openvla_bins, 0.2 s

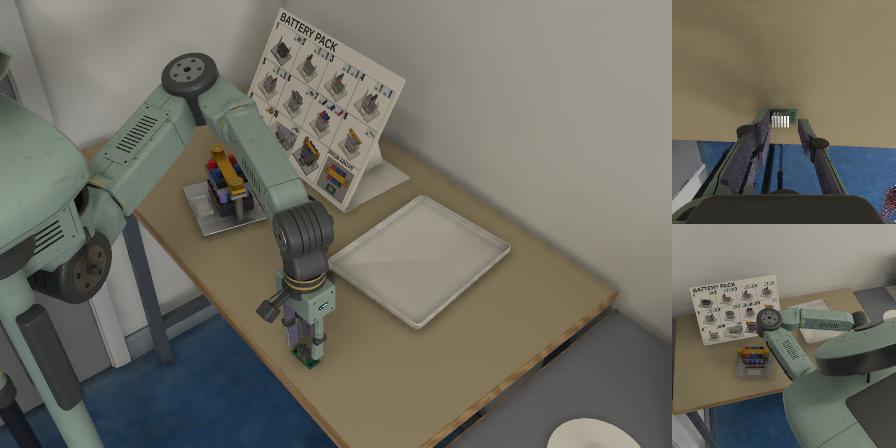R -47 191 1105, 0 75 66, 66 50 -56, 36. Base. Camera 925, 0 -75 -67

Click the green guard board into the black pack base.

126 130 132 128 129 129 77 128 128 128
